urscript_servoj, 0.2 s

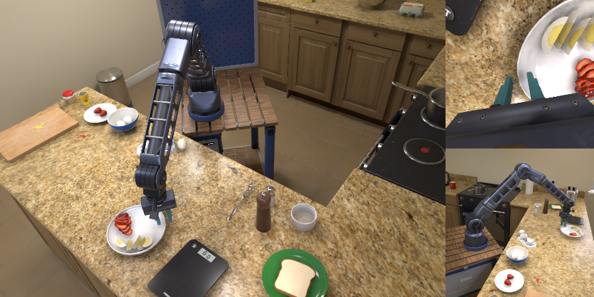R joints 5 40 -13 87 10 54 -31, 926 -270 953, 0 0 -100, 17 -99 0, 30. Camera 1718 -60 1965, -75 2 -67, 10 99 -8
servoj([0.0932, 0.7044, -0.2189, 1.5137, 0.1801, 0.9409, -0.5391])
rq_move(184)

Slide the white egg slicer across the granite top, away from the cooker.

servoj([0.0916, 0.6878, -0.2215, 1.5056, 0.1755, 0.9651, -0.5357])
rq_move(92)
